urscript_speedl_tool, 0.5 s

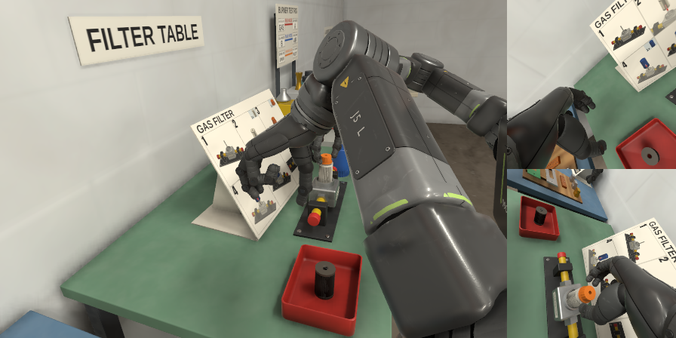R 165 310 731, 0 100 0, -87 0 -49, 39, tips 15 20 124, 24 74 125, 6 74 125, -10 40 66, -21 39 59. L 25 241 430, 0 100 0, 89 0 -46, 60, tips 15 -10 124, 24 -84 125, 7 -84 125, -10 -40 66, -21 -39 60. Base. Camera 459, -2 42 91, 100 5 0

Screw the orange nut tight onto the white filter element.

speedl(in_tool([0.001, -0.003, 0.001, 0.00, 0.00, 0.02]), a=5) # right
rq_move(188) # right
set_thumb([0.000, 0.015, 0.000]) # right
set_index([0.000, -0.017, 0.000]) # right
set_middle([0.000, -0.016, 0.000]) # right
set_ring([0.000, 0.000, 0.000]) # right
set_little([0.000, 0.000, 0.000]) # right
speedl(in_tool([0.000, 0.000, 0.000, 0.00, 0.00, 0.00]), a=5) # left
rq_move(97) # left
set_thumb([0.000, 0.000, 0.000]) # left
set_index([0.000, 0.000, 0.000]) # left
set_middle([0.000, 0.000, 0.000]) # left
set_ring([0.000, 0.000, 0.000]) # left
set_little([0.000, 0.000, 0.000]) # left
set_base([0.000, 0.000, 0.000])
